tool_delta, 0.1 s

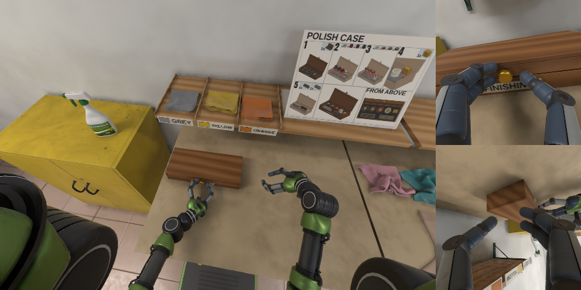R 215 674 320, -58 70 43, -59 0 -81, 33, tips 0 -26 146, 12 25 147, -12 25 147. L -75 776 344, 14 9 99, 96 24 -16, 34, tips 0 26 145, 12 -25 147, -12 -25 147. Base. Camera 1631, 0 80 60, 100 0 0

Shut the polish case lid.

R502496494500500500525t500483500i500516500m500516500 L502499485500500500526t500517500i500483500m500483500 B500500500
